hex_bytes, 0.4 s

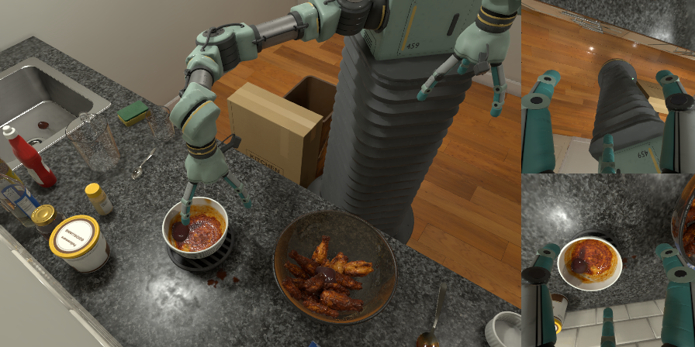R -131 702 500, 2 99 -11, 30 -11 -95, 142, tips 0 -82 146, 71 41 146, -71 41 146. L 410 514 636, 0 100 0, -99 0 -13, 142, tips 0 82 147, 71 -41 147, -71 -41 147. Camera 885, -2 77 63, 100 3 0

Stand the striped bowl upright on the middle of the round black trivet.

8047FD7FC800800800000800800800800800800800800800800800800800800800000800800800800800800800800800
